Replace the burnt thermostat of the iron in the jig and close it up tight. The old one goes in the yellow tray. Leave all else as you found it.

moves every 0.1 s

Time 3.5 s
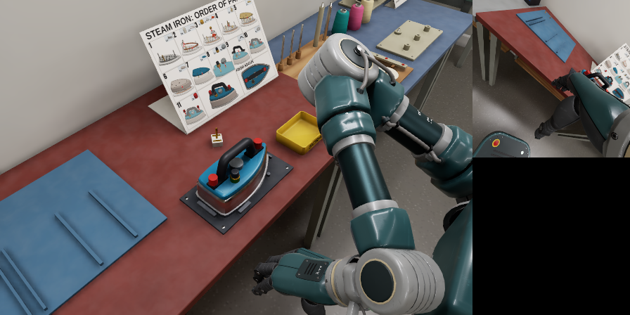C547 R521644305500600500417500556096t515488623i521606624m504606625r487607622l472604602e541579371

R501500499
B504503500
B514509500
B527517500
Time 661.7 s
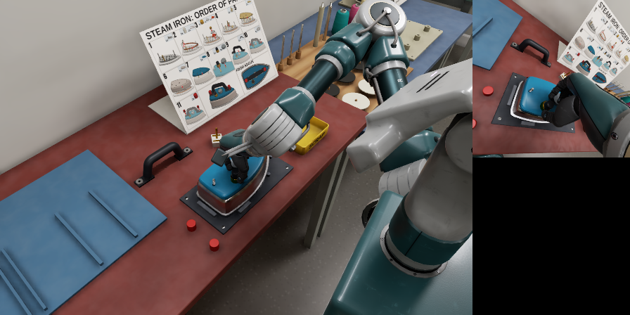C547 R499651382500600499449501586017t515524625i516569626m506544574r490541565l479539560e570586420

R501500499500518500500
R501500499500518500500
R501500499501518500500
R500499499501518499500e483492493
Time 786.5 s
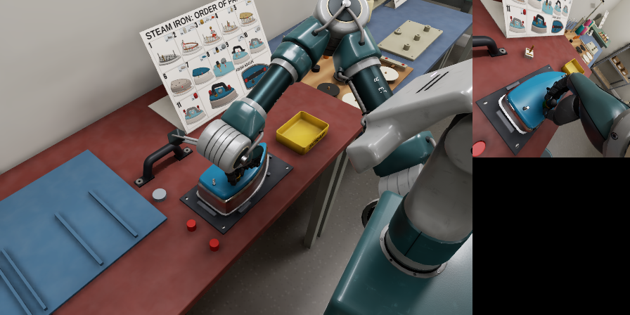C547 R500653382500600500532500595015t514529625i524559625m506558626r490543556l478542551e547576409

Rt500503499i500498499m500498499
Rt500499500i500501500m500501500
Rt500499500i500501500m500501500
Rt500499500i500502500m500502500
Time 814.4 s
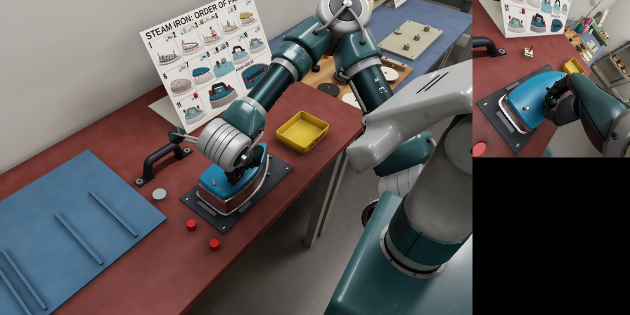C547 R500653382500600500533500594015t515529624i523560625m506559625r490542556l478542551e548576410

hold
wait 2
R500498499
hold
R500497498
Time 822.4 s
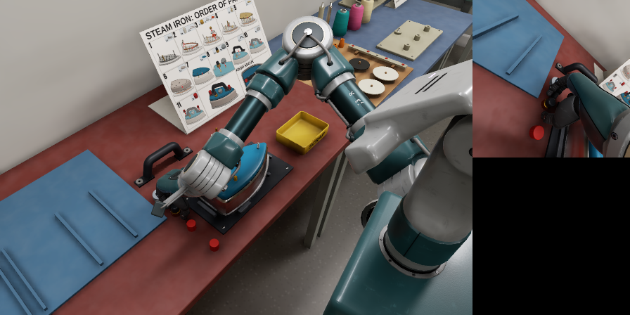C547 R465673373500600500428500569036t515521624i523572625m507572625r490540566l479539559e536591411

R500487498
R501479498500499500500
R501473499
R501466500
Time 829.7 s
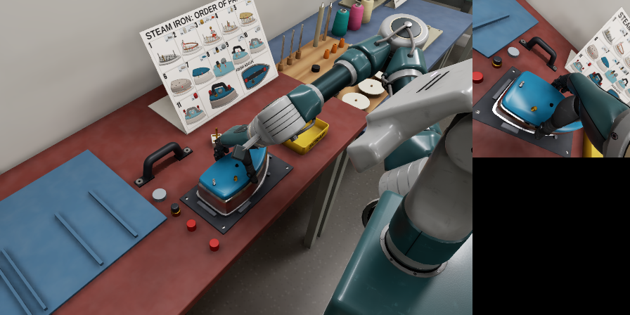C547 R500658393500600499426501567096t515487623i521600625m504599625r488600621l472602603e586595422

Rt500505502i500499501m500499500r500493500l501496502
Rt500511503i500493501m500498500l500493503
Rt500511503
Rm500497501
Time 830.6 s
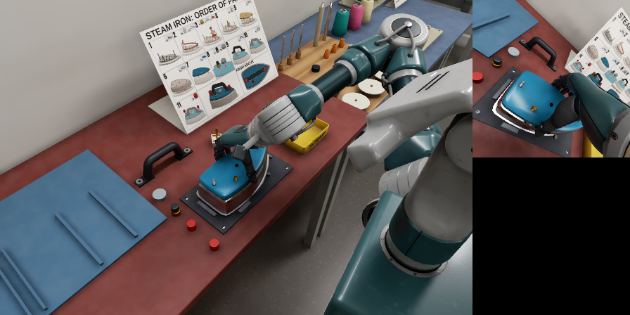C547 R500658393500600499426501567093t515491624i521599625m504598625r488595622l472594607e586595422

Rt500515503i500491501m500495500r500498500
Rt500516503i500490501
Rt500517503i500489501m500494500r500497500
R500499499t500518503i500489502
R500498499t500519503i500488502r500496500
R500497499t500521503m500494500
R500496499
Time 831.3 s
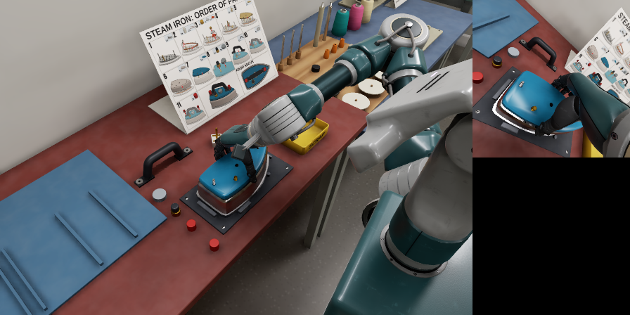C547 R500658393500600499426501567091t515492624i521599625m504597625r488595621l472594607e586595422

R500496499
R500496499
R500497498
R500497498
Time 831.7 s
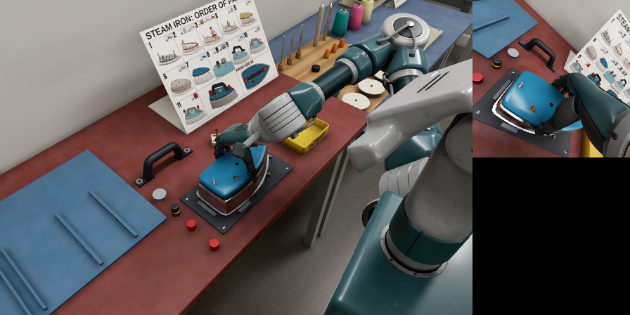C547 R500656393500600499426501567091t515492624i521599625m504597625r488595621l472594607e587595422

R500496498
hold
R500497499t499519504i499487502r500495501
R500497499
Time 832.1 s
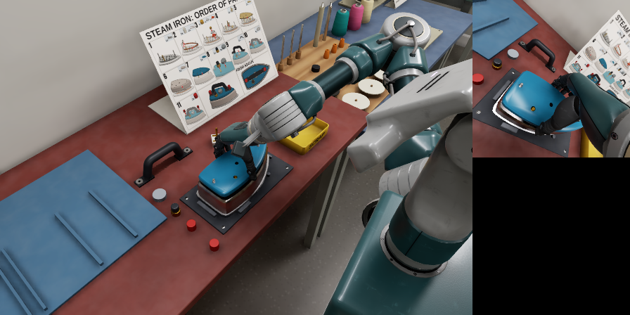C547 R500655393500600499426501567091t515491624i521598625m504597625r488594621l472594607e587594422

hold
Ri500489502r500497500
hold
hold
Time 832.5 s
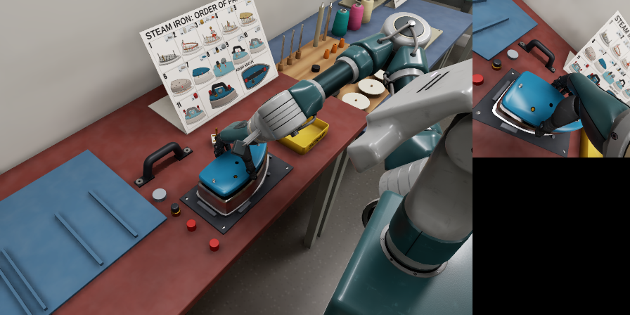C547 R500655393500600499426501567092t515491624i521598626m504597625r488594622l472594607e587594422

R501498498
R501497498
R500496498
R500496499
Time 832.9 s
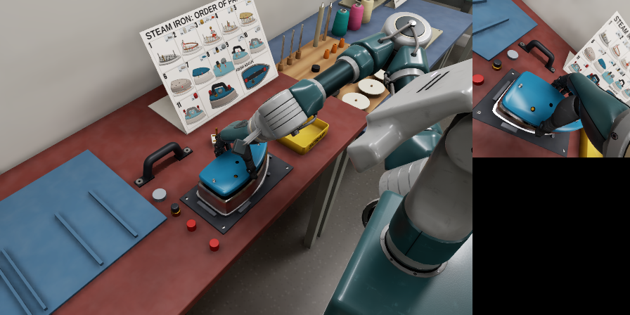C547 R500654392500600499426501567092t515491624i521598626m504597625r488594622l472594607e587594422

R500495499
R500495499
R500496499
R501496499
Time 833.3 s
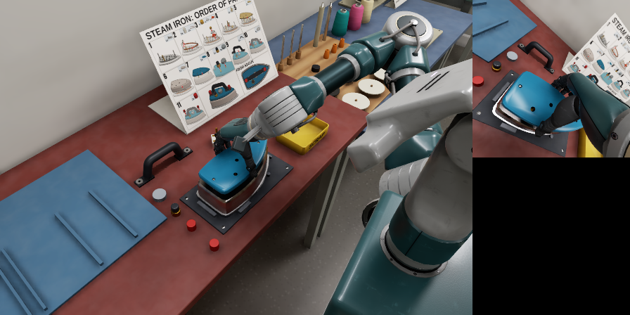C547 R500652393500600499426501567092t515491624i521598626m504597625r488594622l472594607e587593422

R501496499
R500495498
R500495498
R500496499
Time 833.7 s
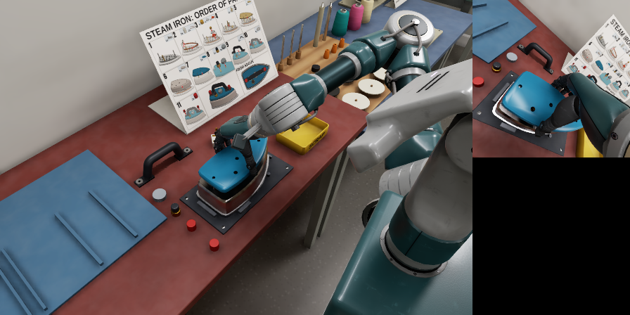C547 R500651393500600499426501567092t515491624i521598626m504597625r488594622l472594607e588593422

R500496499
R500495498
R500495498t499519504i500488502m500495501r501496500
R500495499
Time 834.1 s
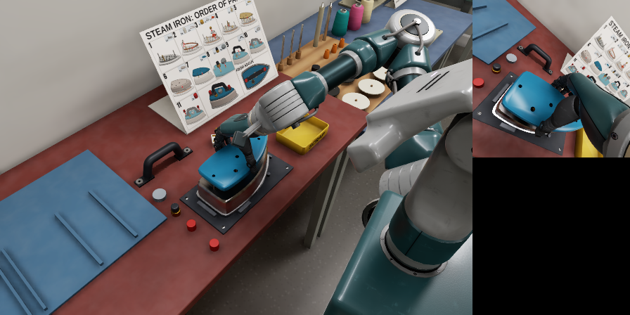C547 R500649392500600499426501567092t515491624i521598626m504597625r488594622l472594607e588592422

hold
R500498499
hold
hold
R500496498
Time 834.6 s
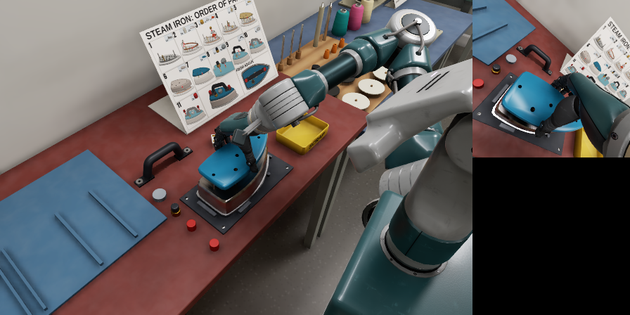C547 R500648393500600499426501567092t515490624i521598626m504597626r488594622l472594607e588592421

R500492498
R497489498
R492488497501500500500
R484492495e484487497
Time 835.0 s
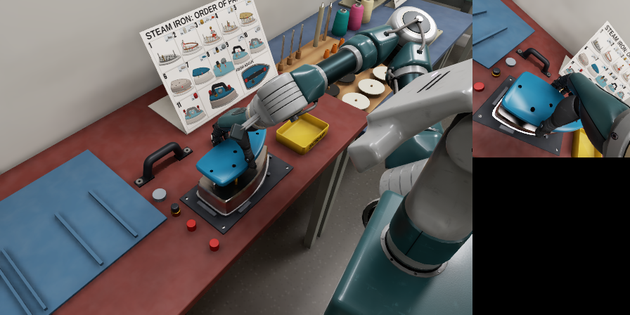C547 R498645392500600500426500567092t515490624i521598626m504597626r488594622l472594607e586590421

R476497494
R470500493
R467501493
R467501492
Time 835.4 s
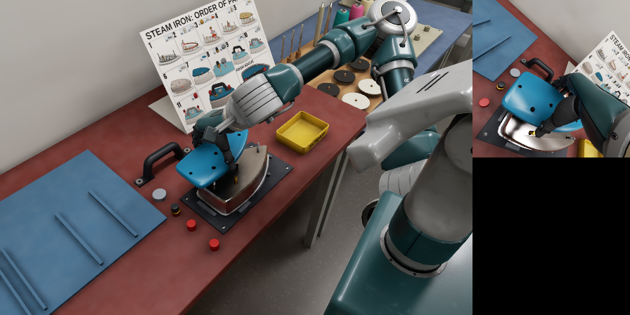C547 R486644390501600500426500567092t515490624i521598626m504597626r488594622l472594607e573584419

R468501492
R468501492
R467501492e469494491
R467501491
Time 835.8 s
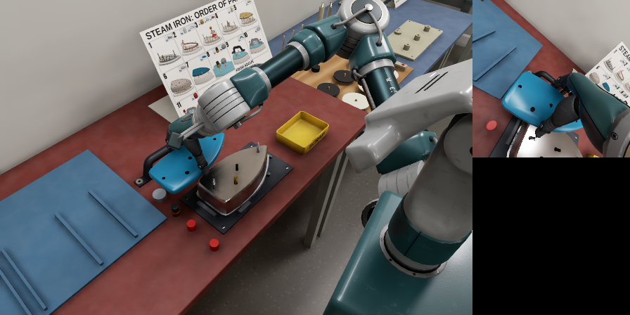C547 R471645387501600500426501567092t515490624i521598626m504597626r488594621l472594607e558582416

R467501491
R467500492
R468500492
R468500492
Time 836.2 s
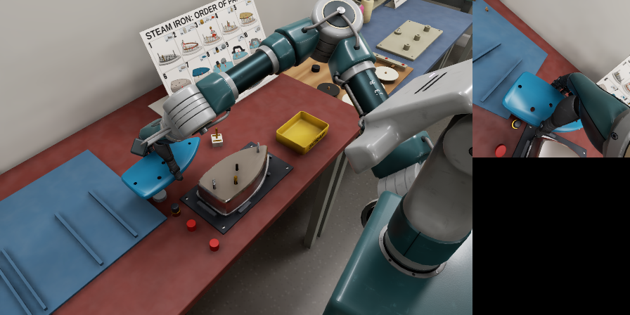C547 R457646384501600500426500567092t515491624i521598626m504597626r488594621l472594607e545581411

R468501492t500518504i499488501r500496501
R467501492
R467501492
R467501492m501495500r500498500
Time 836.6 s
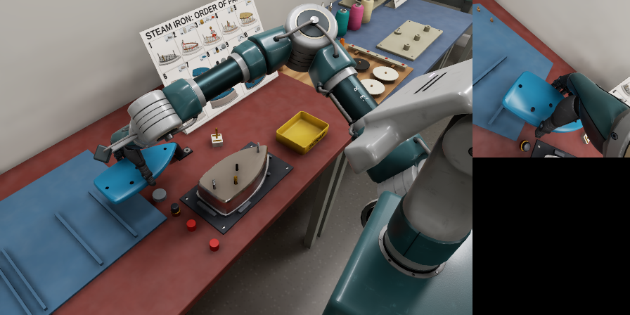C547 R442647381501600500426501567092t515490624i520597625m504596626r488593622l472594607e532583405

R467501492
R467500492
R467500492
R466501493
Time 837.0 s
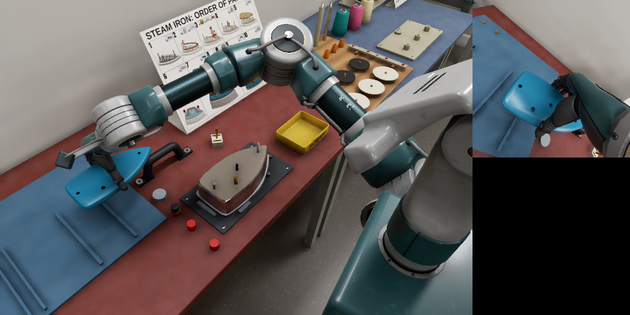C547 R427647378501600500426501567092t515490624i521597625m504596626r488594622l472594607e521586397

R467502493
R469505493
R471510493
R474517494
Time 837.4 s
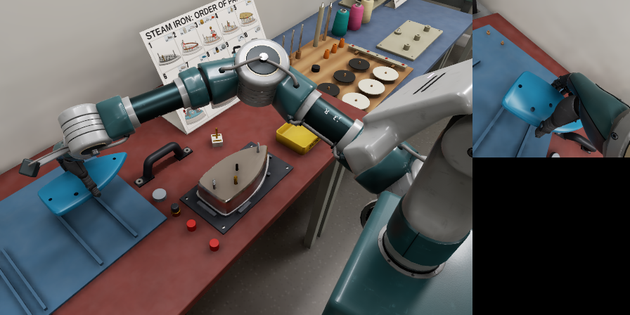C547 R413650376501600500426501567092t515490624i520597625m504596626r488594622l472594607e510592388

R479523495
R486525496
R492525497
R497522498
